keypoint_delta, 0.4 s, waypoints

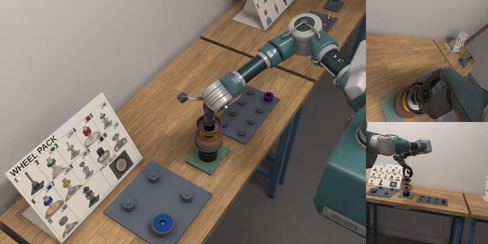R 72 1036 1002, 0 100 0, 3 0 100, 33, tips 15 23 124, 24 71 125, 6 71 125, -9 40 58, -21 40 53. Base. Camera 1244, -1 73 69, 100 2 0

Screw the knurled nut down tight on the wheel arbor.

R498500499475500531531499472t503518495i499491498m500491497r499503498l500502498 B500500500
